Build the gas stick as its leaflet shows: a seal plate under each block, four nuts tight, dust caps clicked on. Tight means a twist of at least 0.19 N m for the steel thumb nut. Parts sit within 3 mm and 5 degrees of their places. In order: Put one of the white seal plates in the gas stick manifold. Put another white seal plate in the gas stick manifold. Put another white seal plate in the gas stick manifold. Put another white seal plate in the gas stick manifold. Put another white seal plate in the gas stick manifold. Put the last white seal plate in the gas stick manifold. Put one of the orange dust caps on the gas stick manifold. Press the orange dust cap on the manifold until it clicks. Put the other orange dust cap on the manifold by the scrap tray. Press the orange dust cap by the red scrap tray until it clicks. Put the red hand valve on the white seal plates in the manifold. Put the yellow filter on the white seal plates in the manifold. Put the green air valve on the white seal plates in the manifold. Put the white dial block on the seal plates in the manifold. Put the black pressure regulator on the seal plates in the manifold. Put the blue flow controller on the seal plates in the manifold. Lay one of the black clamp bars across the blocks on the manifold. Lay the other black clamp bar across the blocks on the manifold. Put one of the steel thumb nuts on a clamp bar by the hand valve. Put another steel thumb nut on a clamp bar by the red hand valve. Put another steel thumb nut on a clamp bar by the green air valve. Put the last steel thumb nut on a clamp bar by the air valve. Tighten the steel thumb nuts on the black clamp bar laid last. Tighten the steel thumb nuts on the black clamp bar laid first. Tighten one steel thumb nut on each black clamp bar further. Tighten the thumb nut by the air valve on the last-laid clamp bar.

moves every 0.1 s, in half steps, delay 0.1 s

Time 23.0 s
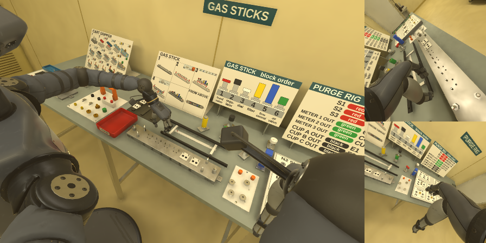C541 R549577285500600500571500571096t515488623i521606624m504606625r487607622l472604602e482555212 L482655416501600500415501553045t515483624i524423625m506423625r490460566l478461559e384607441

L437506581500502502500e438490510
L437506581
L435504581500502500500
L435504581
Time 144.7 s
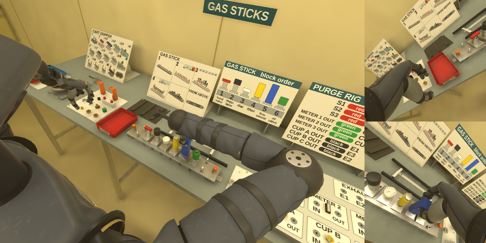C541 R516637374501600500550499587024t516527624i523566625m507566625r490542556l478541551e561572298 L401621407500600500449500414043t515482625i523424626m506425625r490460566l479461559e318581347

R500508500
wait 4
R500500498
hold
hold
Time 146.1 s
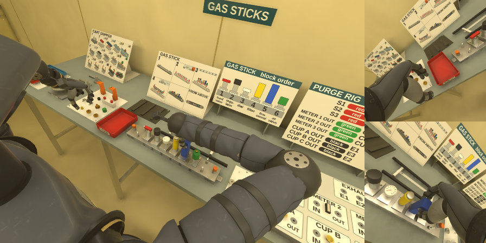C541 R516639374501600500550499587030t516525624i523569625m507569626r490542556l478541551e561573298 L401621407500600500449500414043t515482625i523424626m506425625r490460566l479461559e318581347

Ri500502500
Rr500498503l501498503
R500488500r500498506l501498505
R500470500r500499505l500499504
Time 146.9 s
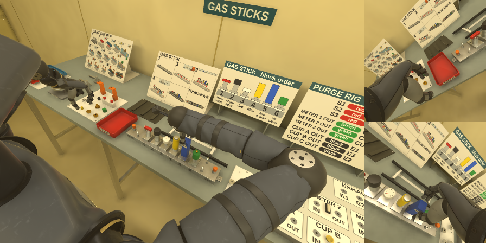C541 R516631374501600500550499587036t515521624i524572626m507572626r490540562l478539556e561567297 L401621407500600500449500414043t515482625i523424626m506425625r490460566l479461559e318581347

R500496500r500500502l500500502
Rr500500502
hold
Rr500500502l501500501 Lt500501500i500498500
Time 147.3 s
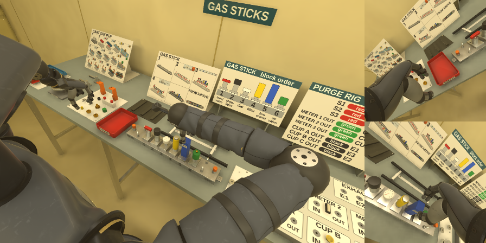C541 R516630374501600500550499587036t515521624i524572626m507572626r490540565l478539559e561567297 L401621407500600500449500414043t515482625i523424626m506425625r490460566l479461559e318582347

Lt500507501i499491501m499508497
Lt500518501i496480501m499523480
Lt500525499i495475498m500530461
Lt500523497i494480496m501522455
Li495489497m501508471
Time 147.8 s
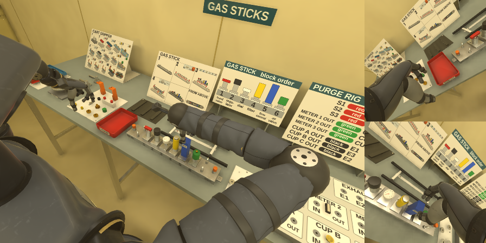C541 R516630374501600500550499587036t515521624i524572626m507572626r490540566l479539559e561567297 L401621407500600500449500414060t515503625i519402626m505453596r490460566l479461559e318582347

hold
Lm500500496
hold
Rt499500501i500501501m500499499
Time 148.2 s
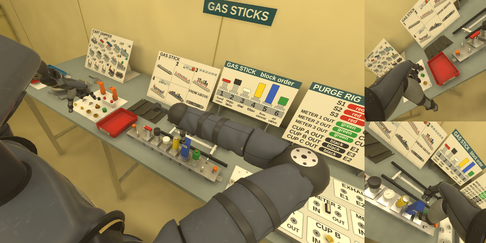C541 R516630374501600500550499587036t515521624i524572626m507572626r490540566l479539559e561567297 L401621407500600500449500414072t515512623i515394624m506456575r490460566l479461559e318582347

Rt500493502i499510502m499490495
Rt500481502i496522501m498475477
Rt500472499i494528498m499475462
Rt500474497i494523496m499484461
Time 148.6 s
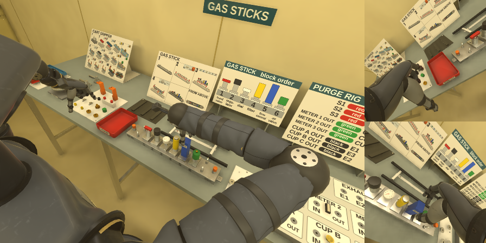C541 R516630374501600500550499587052t515504626i521593627m505549603r490540566l479539559e561567297 L401621407500600500449500414072t515512623i515394624m506456574r490460566l479461559e318582347

Rm501495472
Ri497505498m501498489
Rm501499494
hold
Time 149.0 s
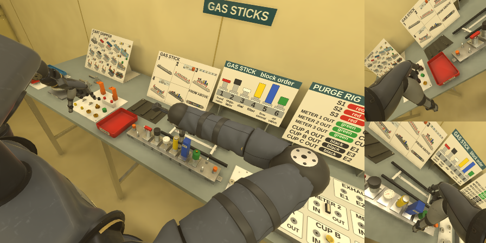C541 R516630374501600500550499587071t515488623i515606623m506543576r490540566l479539559e561567297 L401621407500600500449500414072t515512623i515394624m506456574r490460566l479461559e318582347

hold
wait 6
R500498500t500503501i500498501 L504500501t500498501i500501500
R506482501t500513501i500484502 L523508508t500485502i500509502
R515472506t500516501i500482502 L548518516t500483502i500511502
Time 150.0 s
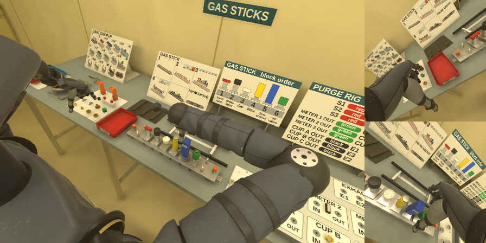C541 R516628374501600500550499587065t515492624i515601625m506543574r490540566l479539559e561567297 L403622408500600500449500414067t515509624i515397624m506456574r490460566l479461559e319582350

R542496514 L572528524i500516501
R570528523500502500500t500510500i500489500 L589534530t500491499i500512500
R588550528t500513500i500489500 L597538532500502500500t500491500i500510500
R592556529500502500500t500514500i500489500e514530483 L600536530t500488500i500511500
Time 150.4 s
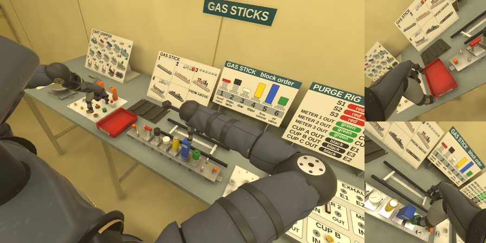C541 R530632379501600500551500586039t515509625i515582626m506543574r490540566l479539559e564571293 L421629414500600499449499414042t515492624i515414625m506456574r490460566l479461559e331587368

R590556528502502500500t500511500i500489500e512530486 L598536530t500488500i500512500
R589554530502502500500t500509500i500488500e508532494 L595536531t500491500i500511500
R590556528t500509500i500489500e504532499 L595536531t500491500i500513500
R590556528500502500500t500509500i500494500 L598536530502502500500t500491500i500508500
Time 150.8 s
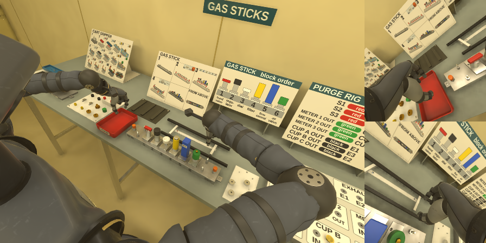C541 R549644385501600500552500586019t515522625i515568626m507543574r490540566l479539559e566577291 L442637421500600499448499414022t515479625i515428626m506457574r490460566l479461559e350594384

R590556528t500502499i500495499r500500499 L598536530t501492500i500506500e590522545
R584552529502502500500t501511497i502486496m500500498r500500498l500500499 L595536531i500504500
R567540522502502500500t500502499i500497499m499500500r499500500l500500501 L595536531t500497499i500506499
R546528515502502500500t501511498i501491498m500500498r500500499l500500499 L595538531t500493498i501510498m500500498r500500498l500500499
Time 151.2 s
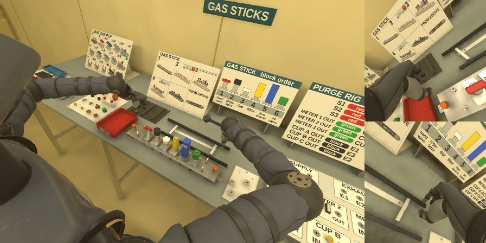C541 R567656391500600499553501585004t516531623i517557623m506543573r490540565l479539559e565584293 L463645428499600499448499415011t515472625i515435626m506457574r490460566l479461559e371599393

R523514508t499497502i498508502m500500501r500500501l500500501 L595536531t499500500i499500500m500500501r499500500l500500501
R506504501t500502500i500499500m500501500r500500499l500500499 L595534531502502499500m500500501r500500501l500500501
Rt499495502i499508502m500500501r500500501l500500501 L593534531t500503501i499495501r500500501e596512505
Rm500500501 L589534530
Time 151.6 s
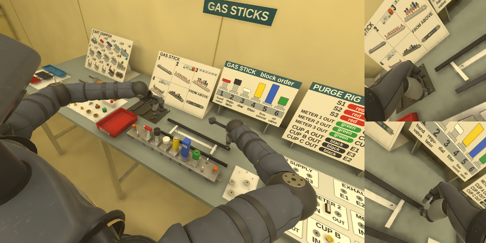C541 R570658392500600500553500585005t515532624i516560625m506544574r490540565l479539559e565586294 L484653435499600499447499415010t515471624i515436626m506456574r490460566l479461560e393604395

L572526526
Rt500499500 L549518518
L522508510
hold
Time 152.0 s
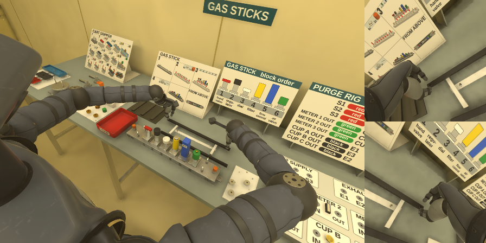C541 R570658392500600500553500585010t515529625i515565626m506544575r490540566l479539560e565586294 L496657439499600500447499415010t515471625i515436626m506456575r490460566l479461560e405605394

hold
hold
R500514502 L500512502
R500526502 L500526502
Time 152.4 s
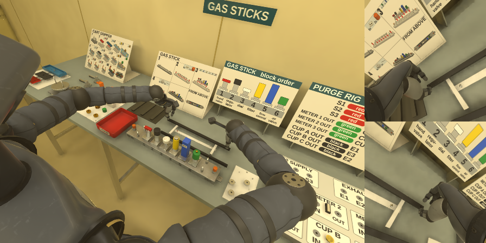C541 R570658392500600500553500585010t515529624i515565626m506544575r490540566l479539560e565586294 L496658439500600500447500415010t515471625i515436626m506456575r490460566l479461560e405606394

R498528501 L498530500
R500522500 L498524500
R500512498
L500502500
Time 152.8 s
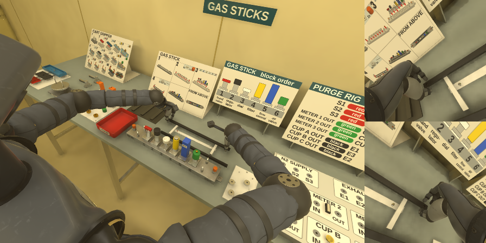C541 R570663392500600500553500585010t515529624i515565626m506544575r490540566l479539560e564589295 L496663439500600500447500415010t515471625i515436626m506456575r490460566l479461560e406608394

R500500500
Rt500505500i500495500 L500500500t500495500i501505500
Rt500506500i500494500 Lt500494500i501506500
R498500500i500494500 Lt500494500i501506500
Rt500505500i501495500 Lt500495500i500505500
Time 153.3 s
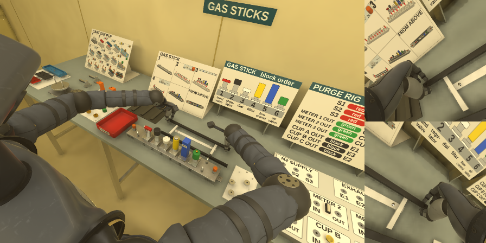C541 R570663393500600500553500585004t515533625i515561626m506544575r490540566l479539560e564589295 L496663439500600500447500415004t515467625i516440626m506456575r490460566l479461560e406608393

Rt501504499i501494499 Lt500495498i500506498m500500499l500500499
Rt501511496i502487495m500500497r500500497l500500498 Lt501487496i502513495m500500497r500500497l500500498
R500498500t502519492i503480491 L500498500t502481492i504520491l501500497
R500488500m500500497r500500497l501500497 L500486500t502480492m500500497r500500497
